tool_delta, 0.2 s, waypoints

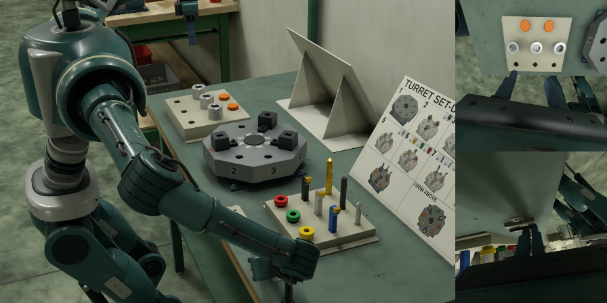R 48 775 930, -25 64 72, -94 0 -33, 5. L -134 516 1723, 0 100 0, 12 0 -99, 54. Base. Camera 798, -2 47 88, 100 4 0

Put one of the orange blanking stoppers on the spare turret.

R475497488498503498495 L500500500 B500500500
